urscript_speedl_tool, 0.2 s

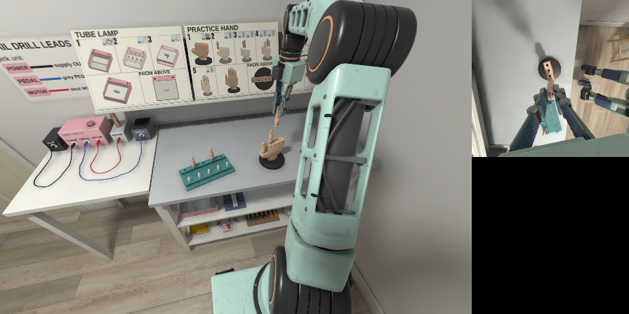R 167 371 609, -1 100 -1, 49 0 -87, 17. Camera 663, 0 72 69, 100 0 0

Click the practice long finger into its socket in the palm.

speedl(in_tool([0.016, 0.006, 0.018, 0.00, 0.00, 0.00]), a=5)
rq_move(255)
